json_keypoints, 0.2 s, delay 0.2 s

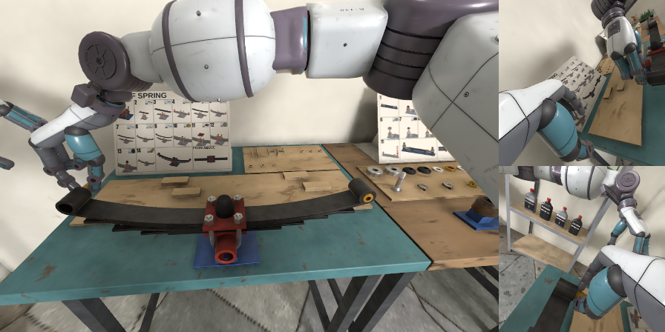R 611 312 158, -9 6 -99, 5 100 6, 7, tips 21 37 153, 25 73 154, 9 55 88. L 710 493 186, 17 -20 -97, -63 73 -26, 57, tips 21 -19 153, 30 -97 155, 6 -96 155. Base. Head -4 31. Camera 269 -6 392, 86 -6 -51, -7 -100 0
{"right": {"points": [621.9, 305.2, 277.5, 610.7, 299.0, 157.5, 611.9, 325.6, 158.9], "thumb": [21.3, 37.1, 153.2], "index": [24.8, 73.3, 154.5], "middle": [9.1, 55.1, 87.8]}, "left": {"points": [689.7, 516.7, 302.1, 686.1, 521.1, 176.3, 734.5, 464.8, 196.4], "thumb": [21.3, -19.0, 152.9], "index": [29.9, -96.7, 154.8], "middle": [5.8, -96.1, 154.7]}, "base": [0.0, 0.0, 0.000], "head": [-0.070, 0.542]}

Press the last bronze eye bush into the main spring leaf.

{"right": {"points": [625.1, 303.6, 271.5, 613.8, 299.9, 151.7, 614.7, 319.8, 152.7], "thumb": [21.3, 39.1, 153.2], "index": [23.7, 74.3, 154.5], "middle": [8.3, 54.1, 93.4]}, "left": {"points": [690.9, 517.2, 301.0, 687.3, 521.5, 175.2, 735.5, 465.3, 195.2], "thumb": [21.3, -19.3, 152.8], "index": [29.8, -96.6, 154.8], "middle": [5.8, -96.0, 154.7]}}
